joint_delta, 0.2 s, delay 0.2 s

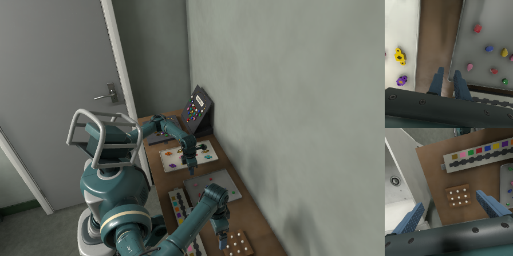R joints -10 123 30 112 -53 92 -145, 353 -326 237, 0 0 -100, 0 100 0, 110. L joints 80 39 -75 115 -93 101 73, 395 128 63, 0 0 -100, -4 -100 0, 22. Torso joints 255. Base. Camera 157 -792 1124, 21 75 -63, 95 -31 -5

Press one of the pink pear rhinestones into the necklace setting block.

L499401479443476493535500 B500500500
